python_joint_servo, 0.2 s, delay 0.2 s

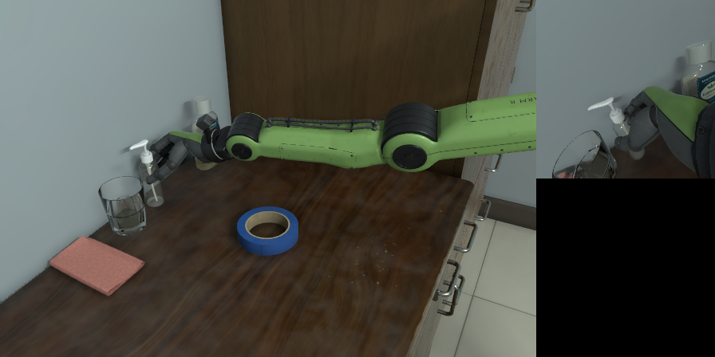R joints 62 33 24 -24 82, 759 -592 77, 83 7 -55, 12 -99 6, 31, tips 15 23 125, 21 69 126, 4 69 126, -12 67 122. Torso joints 512. Camera 737 285 596, -20 -81 -55, -96 26 -4
arm.servo_j([1.080, 0.576, 0.414, -0.427, 1.428])
arm.gripper.move(0.031)
arm.move_thumb(0.015, 0.023, 0.125)
arm.move_index(0.021, 0.069, 0.126)
arm.move_middle(0.004, 0.069, 0.126)
arm.move_ring(-0.012, 0.067, 0.122)
torso.move(0.512)

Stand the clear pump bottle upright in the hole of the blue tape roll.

arm.servo_j([1.066, 0.577, 0.452, -0.454, 1.435])
arm.gripper.move(0.015)
arm.move_thumb(0.016, 0.038, 0.121)
arm.move_index(0.021, 0.061, 0.123)
arm.move_middle(0.004, 0.065, 0.123)
arm.move_ring(-0.012, 0.065, 0.122)
